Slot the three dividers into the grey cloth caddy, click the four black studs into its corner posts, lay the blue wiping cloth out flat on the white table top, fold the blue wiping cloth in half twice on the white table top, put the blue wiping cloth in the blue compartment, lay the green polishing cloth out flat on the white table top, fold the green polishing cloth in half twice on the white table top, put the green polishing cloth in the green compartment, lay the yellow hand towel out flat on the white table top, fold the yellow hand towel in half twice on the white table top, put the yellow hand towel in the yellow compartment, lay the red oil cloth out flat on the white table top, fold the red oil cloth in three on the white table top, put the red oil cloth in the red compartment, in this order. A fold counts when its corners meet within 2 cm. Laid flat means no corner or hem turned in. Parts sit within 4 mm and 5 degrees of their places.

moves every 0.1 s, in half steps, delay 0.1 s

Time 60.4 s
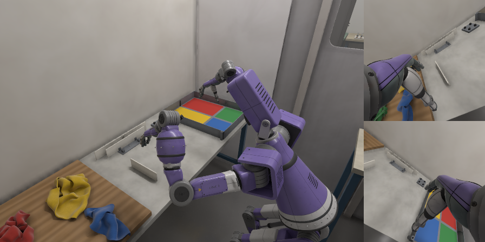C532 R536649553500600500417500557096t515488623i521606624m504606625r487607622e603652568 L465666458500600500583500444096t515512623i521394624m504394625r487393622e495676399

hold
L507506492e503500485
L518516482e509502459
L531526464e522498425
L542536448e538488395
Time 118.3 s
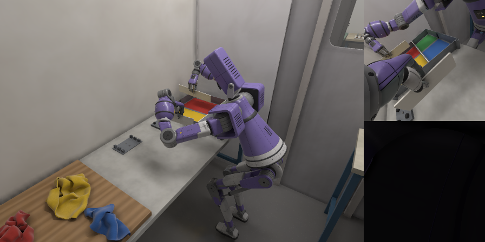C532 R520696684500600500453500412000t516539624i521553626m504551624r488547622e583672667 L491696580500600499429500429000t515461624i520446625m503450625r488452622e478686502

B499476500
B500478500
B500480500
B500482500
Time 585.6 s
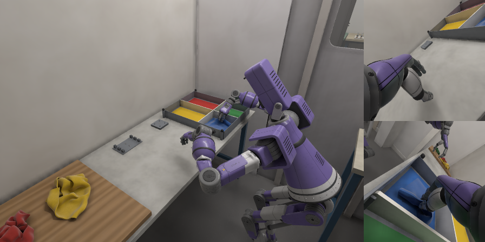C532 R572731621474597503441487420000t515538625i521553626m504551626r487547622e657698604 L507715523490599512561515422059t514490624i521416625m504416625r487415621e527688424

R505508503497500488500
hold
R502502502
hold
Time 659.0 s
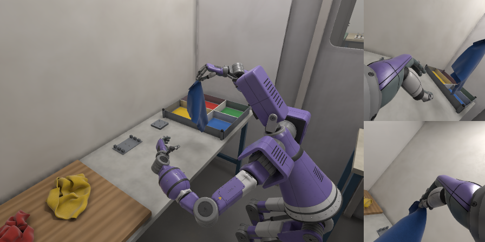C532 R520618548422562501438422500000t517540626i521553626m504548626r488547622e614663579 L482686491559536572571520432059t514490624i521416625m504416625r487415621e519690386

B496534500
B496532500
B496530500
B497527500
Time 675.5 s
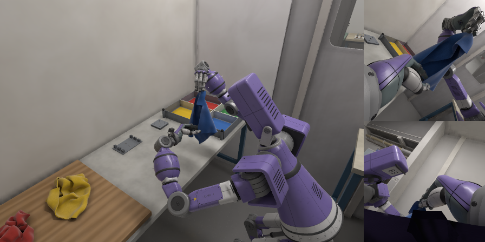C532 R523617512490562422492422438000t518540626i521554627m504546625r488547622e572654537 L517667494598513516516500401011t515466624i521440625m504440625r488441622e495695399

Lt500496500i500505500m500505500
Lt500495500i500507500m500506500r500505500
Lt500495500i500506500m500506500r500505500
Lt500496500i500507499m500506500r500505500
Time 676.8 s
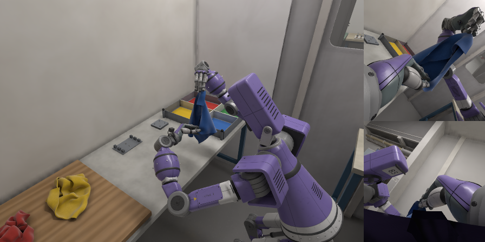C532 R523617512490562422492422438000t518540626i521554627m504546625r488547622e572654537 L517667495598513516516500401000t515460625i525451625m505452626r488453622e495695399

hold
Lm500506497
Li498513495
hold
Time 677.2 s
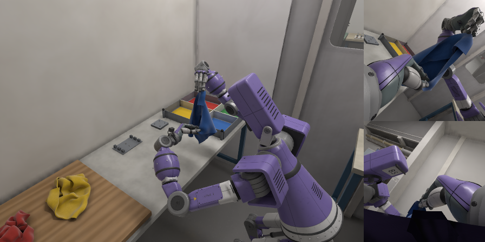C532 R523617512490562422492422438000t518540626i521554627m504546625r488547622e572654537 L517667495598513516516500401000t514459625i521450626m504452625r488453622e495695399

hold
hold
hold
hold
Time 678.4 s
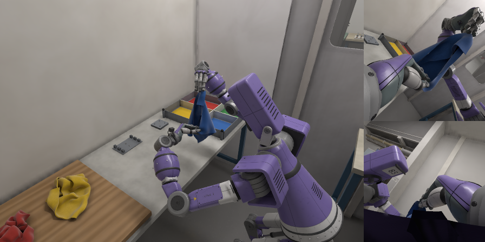C532 R523617512490562422492422438000t518540626i521554627m504546625r488547622e572654537 L517667495598513516516500401000t515460625i523451625m504452625r488453622e495695399

hold
hold
hold
hold
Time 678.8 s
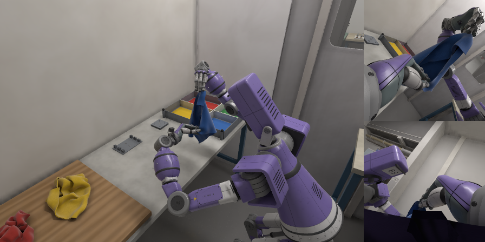C532 R523617512490562422492422438000t518540626i521554627m504546625r488547622e572654537 L517667495598513516516500401000t515460625i523451625m504452625r488453622e495695399

hold
hold
hold
hold
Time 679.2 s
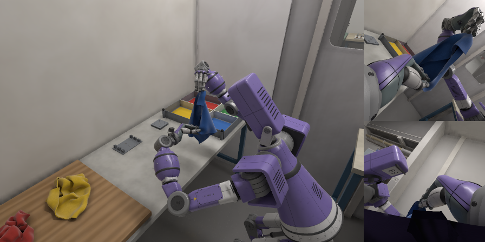C532 R523617512490562422492422438000t518540626i521554627m504546625r488547622e572654537 L517667495598513516516500401000t515460625i523451625m504452625r488453622e495695399

hold
hold
hold
hold
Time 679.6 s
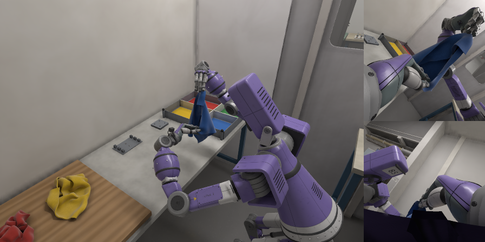C532 R523617512490562422492422438000t518540626i521554627m504546625r488547622e572654537 L517667495598513516516500401000t515460625i523451625m504452625r488453622e495695399

hold
hold
hold
hold
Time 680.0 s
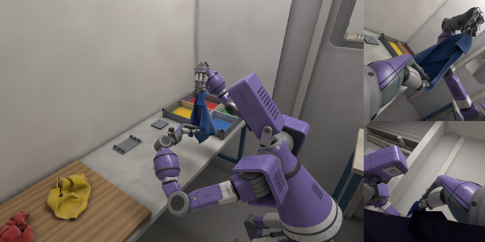C532 R523617512490562422492422438000t518540626i521554627m504546625r488547622e572654537 L517667495598513516516500401000t515460625i523451625m504452625r488453622e495695399

hold
hold
hold
hold
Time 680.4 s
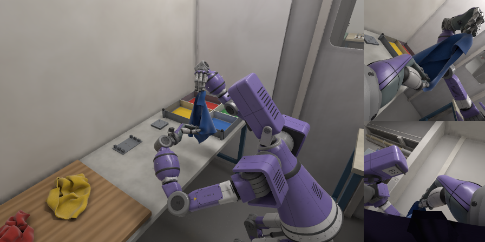C532 R523617512490562422492422438000t518540626i521554627m504546625r488547622e572654537 L517667495598513516516500401000t515460625i523451625m504452625r488453622e495695399

hold
hold
hold
Lt502482493i497510496m500504498r500499500
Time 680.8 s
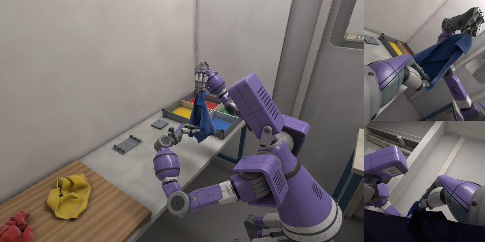C532 R523617512490562422492422438000t518540626i521554627m504546625r488547622e572654537 L517667495598513516516500401000t515460625i523451625m504452625r488453622e495695399

L500500502t501487496i497506498m500502499r500498500
L499500504t500500499i498496500m500493500r500492500
L499500506t500498499i498497500m500496500r500495500
L501500506t501504499i499491499m501490499r500492500
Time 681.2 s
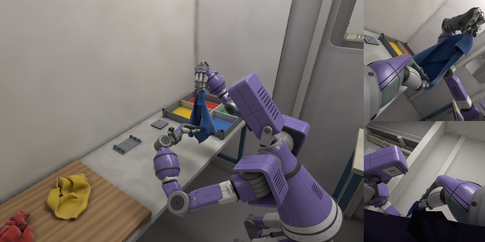C532 R523617512490562422492422438000t518540626i521554627m504546625r488547622e572654537 L517667495598513516516500401000t513461625i522450626m504449625r488448622e495695400

L505500505t503509499i499484499m501486499r500492500
L511502504t503517499i499477497m501484499r500487500
L515502505t501516500i500482500m500485501r500484500
L512502506t499509500i500491501m500492501
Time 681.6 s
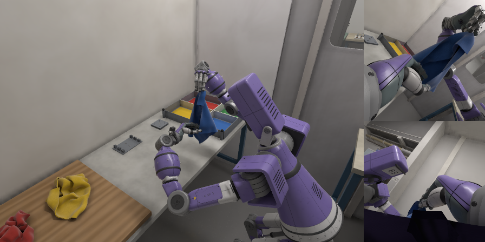C532 R523617512490562422492422438000t518540626i521554627m504546625r488547622e572654537 L519667496598513516516500401025t516473624i520432624m505433624r488437622e495695400

L507502505i501499502
hold
L502500500i500501500
hold
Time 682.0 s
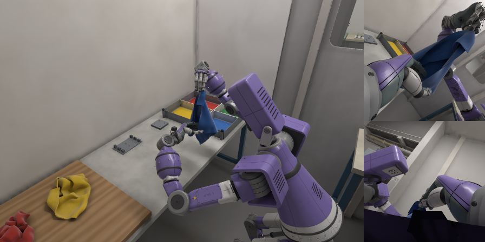C532 R523617512490562422492422438000t518540626i521554627m505546625r488547622e572654537 L520667497598513516516500401036t515479624i521427626m504428625r488427622e495695401

hold
hold
Lt500499500i500502500m500502500r500502500
Lt500496500i500505500m500505500r500505500
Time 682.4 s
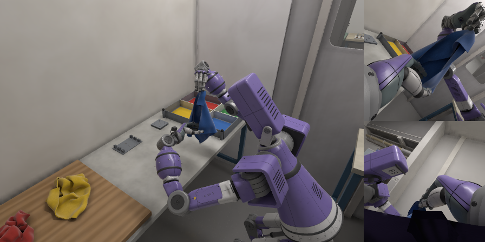C532 R523617512490562422492422438000t518540626i521554627m505546625r488547622e572654537 L520667497598513516516500401036t515479624i521427625m504428625r488427622e495695401

L498500502r500505500
Lt500496500i500504500m500504500r500504500
L500500500t500500501i500501500m499500500
Lt500497500i500503500m500501500r500506500
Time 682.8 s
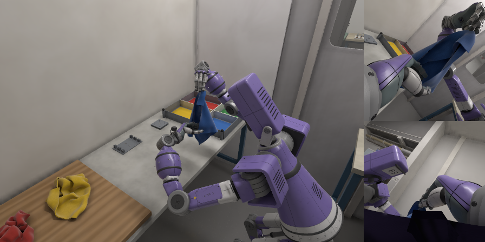C532 R523617512490562422492422438000t518540626i521554627m505546625r488547622e572654537 L520667497598513516516500401026t515475624i521433625m504433625r488433622e495695401

Lt500500501i500501500r500501500
Lt500496499i500502499r500502500
Lt500498500i500502500m500502500r500502500
Lt500494500i500504500m500505500r500504500
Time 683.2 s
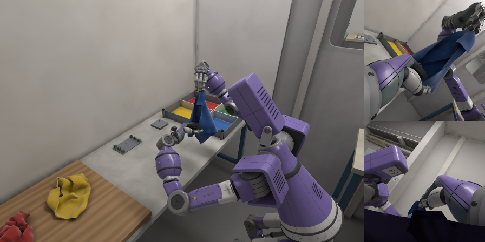C532 R523617512490562422492422438000t518540626i521554627m505546625r488547622e572654537 L520667497598513516516500401023t515473624i521435625m504434625r488435622e495695401

Lt500496500
Lt500496500i500504500m500504500
Lt500496499m500501500
Lt500499500i500501500m500501500
L500498500t500496499i500502499m500501499r500505500
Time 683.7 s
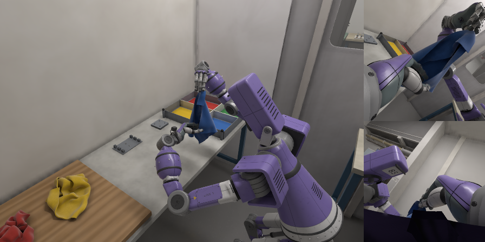C532 R523617512490562422492422438000t518540626i521554627m505546625r488547622e572654537 L520667497598513516516500401013t515467624i521440625m504439625r488439622e495695401

Lt501490497i500505498m500503499
Lt502484494i500509497m500505498r500505500
Lt500503501i500498501m500500501r500502500
Lt499506503i500500502m500503501r500505500
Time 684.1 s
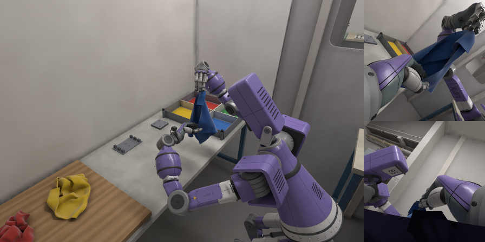C532 R523617512490562422492422438000t518540626i521554627m505546625r488547622e572654537 L520667497598513516516500401001t516459622i521444624m504442624r488444622e495695401

Lt499508502i500496501r500505500
Lt500505501i500497500m500505500r500505500
Lm500505500r500506500
Lm500505500r500504500
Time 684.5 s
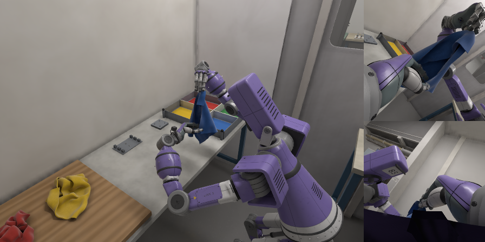C532 R523617512490562422492422438000t518540626i521554627m505546625r488547622e572654537 L520667497598513516516500401008t515466624i521441625m504445625r487449622e495695401

Lm500505500
Li500499500m500505500
Lt500497500i500501500m500500499r500496500
Lt500490498i500505499m500501499
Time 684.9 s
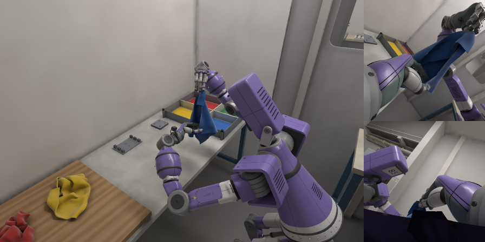C532 R523617512490562422492422438000t518540626i521554627m505546625r488547622e572654537 L520667497598513516516500401007t515467624i521439625m504451625r487453622e495695401

Lt501484495i500509498m500502498r500497500
Lt501484494i500509497m500504498
Lt501486495m500505498r500501500
hold
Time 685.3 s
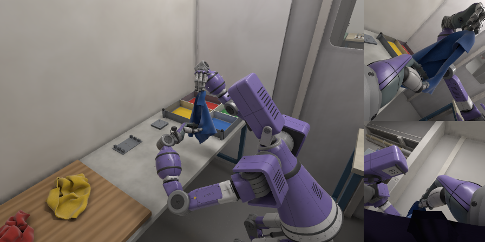C532 R523617512490562422492422438000t518540626i521554627m505546625r488547622e572654537 L520667497598513516516500401000t516460623i521444624m504449625r487449622e495695401

hold
Lm501507497r500501500
hold
hold
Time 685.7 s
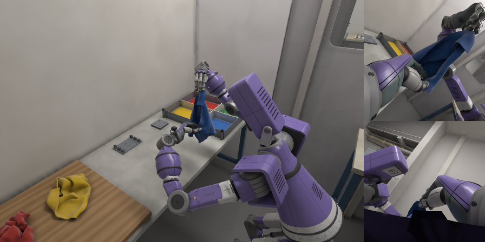C532 R523617512490562422492422438000t518540626i521554627m505546625r488547622e572654537 L520667497598513516516500401000t516459623i521444624m504449626r487450622e495695401

Li499506498
hold
hold
hold
R503506503500504498500 L495492495503498505500
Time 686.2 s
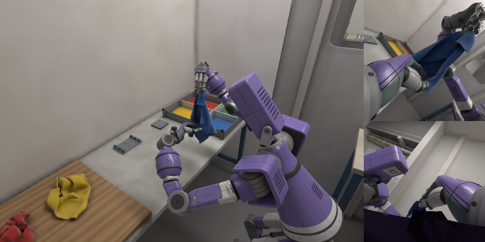C532 R523617512490562422492422438000t518540626i521554627m505546625r488547622e572654537 L520667497598513516516500401000t516459623i520444624m504449626r487451622e495695401

R504512507499508494500 L487482489505494511500
R503520516500514492500 L478472482507490521500
R502528520500518490500e529534530 L470466478510488526500
R505530521500518490500 L466464477510488528500
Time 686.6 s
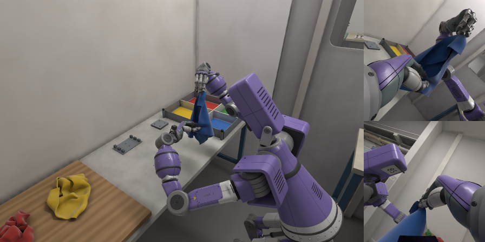C532 R523620514487563423485422439000t518540626i521554627m505546625r488547622e575659540 L517664495596521521520505402000t516459623i520444624m504449626r487451622e494692398

R505530521499518488500 L464460475513488530500
R502532520499518488500 L465462473512486528500
R502530516499518488500 L467462472510486528500
R501526512500518490500 L472462474510488528500
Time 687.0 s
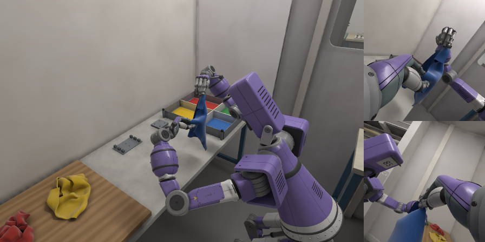C532 R524627519482564425470424442000t518540626i521554627m505546625r488547622e581666545 L509656490587538532527519405000t516459623i520444624m504449626r487451622e493685393

R496526511500520490500 L475460479511488530500
R493530508499520488500 L479458486511486530500
R491532506499518488500 L484456493512486528500e495468489
R490534502500518490500 L487454499512488528500
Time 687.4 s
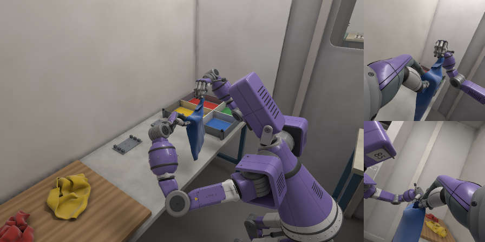C532 R523633521477565428456427448000t518540626i521554627m505546625r488547622e587673549 L503648486573553544530532410000t516459623i520444624m504449626r487451622e492679389

R489536498500518490500 L490458500510488528500
R486536493499520488500 L491454504513486530500
R481536490499520488500 L492454508512486528500
R479536486500518490500e522520507 L494456510510486528500
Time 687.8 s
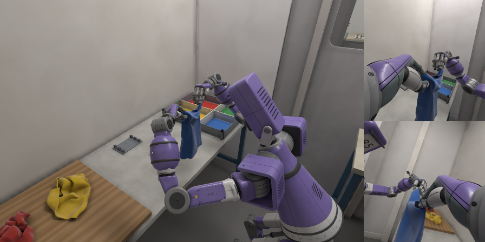C532 R520641521473567431443431455000t518540626i520554627m505546625r488547622e592679551 L500639487555563555530547417000t516459623i520444624m504449626r487451622e492673388

R479534488500518490500 L496458509510488528500
R479534488499520488500 L496456509513488530500
R479532488498518490500 L495456507512486528500
R479536486500518490500 L494456510510486528500e500470502
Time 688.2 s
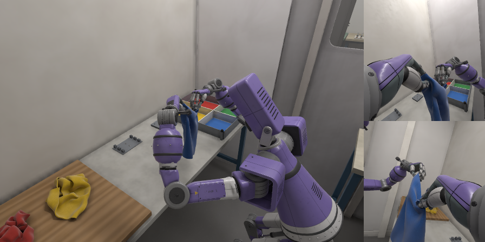C532 R515648518469570435431437464000t518540626i520554627m505546625r488547622e596683552 L498629489535568565526560424000t516459623i520444624m504449626r487451622e491668390

R479536488500518490500 L494458512510488528500
R484530491500516490500 L496466509509490523500
R490522494501512494500 L495476505508492517500t500488496
R495512497 L497484503m500506497
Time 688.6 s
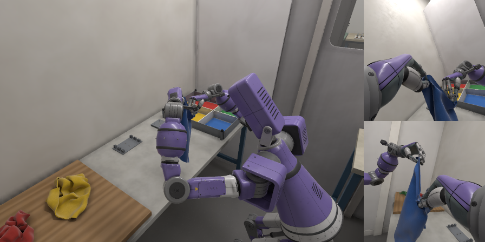C532 R511656516467572439423442474000t518540626i520554627m505547625r488547622e599686552 L496621492515568572519569431000t517459623i520444624m504450626r487451622e491662392

Lt500487495r500501500
Li500506498m500506497
Lt500487495
hold
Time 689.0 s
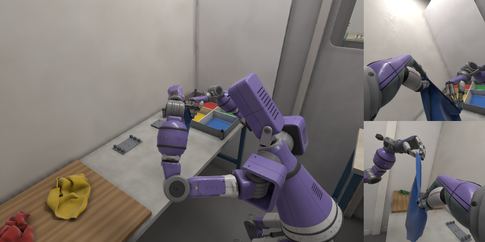C532 R510657515466572440422443476000t518540626i520554627m505547626r488547622e599687552 L495619492511567574518572433000t517459623i520445624m504451625r487452622e491662392

Lr500501500
Lt500487495i500507498
hold
hold
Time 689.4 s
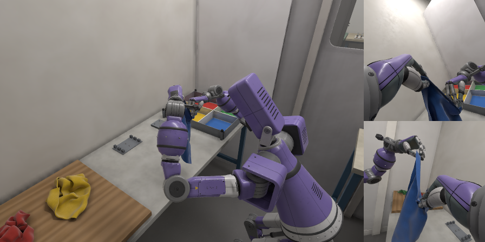C532 R510657515466572440422443476000t518540626i520554627m505547626r488547622e599687552 L495619492511567574518572433000t517459623i521445624m503452625r487452622e491662392

Lm501506498
Lt500486495
hold
Li499507497
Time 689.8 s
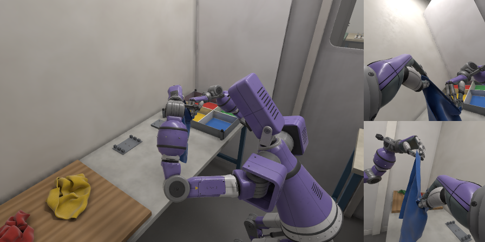C532 R510657515466572440422443476000t518540626i520554627m505547626r488547622e599687552 L495619492511567574518572433000t517459623i521445625m503453625r487453622e491662392

Lt500486494i499508497m501506497
hold
hold
hold
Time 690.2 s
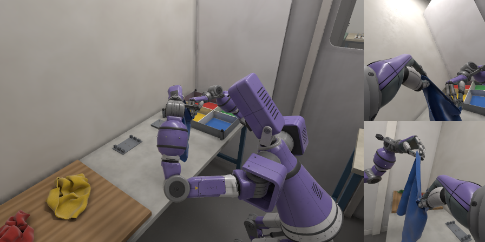C532 R510657515466572440422443476000t518540626i520554627m505547626r488547622e599687552 L495619492511567574518572433000t517458623i521445625m504453626r487453622e491662392

hold
hold
hold
hold
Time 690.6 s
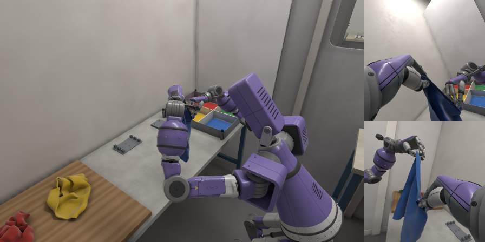C532 R510657515466572440422443476000t518540626i520554627m505547626r488547622e599687552 L495619492511567574518572433000t517458623i521445625m504453626r487453622e491662392

hold
hold
hold
hold
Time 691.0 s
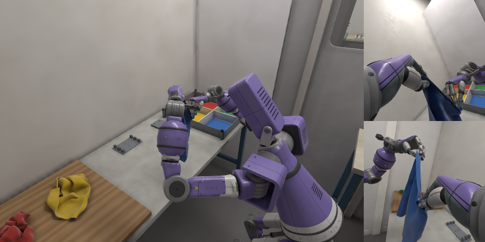C532 R510657515466572440422443476000t518540626i520554627m505547626r488547622e599687552 L495619492511567574518572433000t517458623i521445625m504453626r487453622e491662392

hold
hold
hold
hold
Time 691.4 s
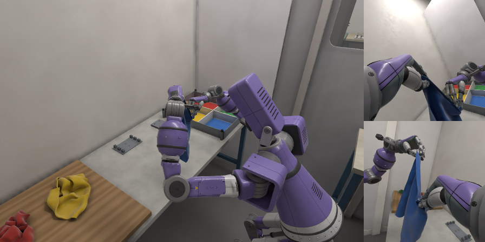C532 R510657515466572440422443476000t518540626i520554627m505547626r488547622e599687552 L495619492511567574518572433000t517458623i521445625m504453626r487453622e491662392

hold
hold
hold
hold
